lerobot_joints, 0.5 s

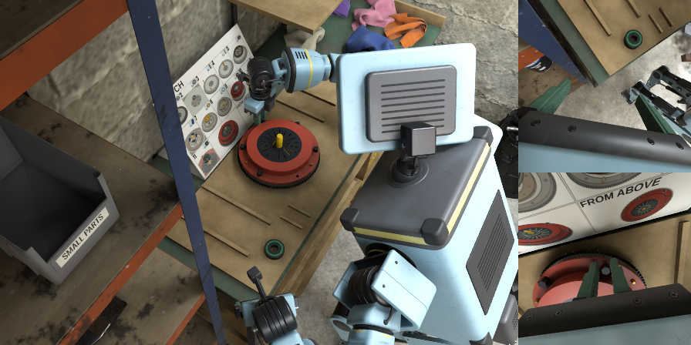R joints 131 18 -90 62 -85 95 -135, 644 -133 72, 0 0 -100, -1 -100 0, 21. L joints 149 114 -78 138 119 -94 -15, 289 398 154, 33 -35 -88, -72 -70 0, 110. Torso joints 298. Base. Camera 89 724 1237, 31 -48 -82, -84 -55 0
{"right_j1.pos": 130.8, "right_j2.pos": 18.0, "right_j3.pos": -89.8, "right_j4.pos": 62.4, "right_j5.pos": -85.3, "right_j6.pos": 95.1, "right_j7.pos": -134.7, "right_grip.pos": 19, "left_j1.pos": 149.5, "left_j2.pos": 114.4, "left_j3.pos": -78.1, "left_j4.pos": 137.9, "left_j5.pos": 119.3, "left_j6.pos": -93.5, "left_j7.pos": -15.2, "left_grip.pos": 100, "t1.pos": 297.8, "forward.pos": 0.0, "left.pos": 0.0, "turn_left.pos": 0.0}

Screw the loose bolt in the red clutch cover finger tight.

{"right_j1.pos": 130.7, "right_j2.pos": 17.9, "right_j3.pos": -89.7, "right_j4.pos": 62.1, "right_j5.pos": -85.4, "right_j6.pos": 95.1, "right_j7.pos": -136.4, "right_grip.pos": 0, "left_j1.pos": 149.5, "left_j2.pos": 114.4, "left_j3.pos": -78.1, "left_j4.pos": 137.9, "left_j5.pos": 119.3, "left_j6.pos": -93.5, "left_j7.pos": -15.2, "left_grip.pos": 100, "t1.pos": 297.7, "forward.pos": 0.0, "left.pos": 0.0, "turn_left.pos": 0.0}
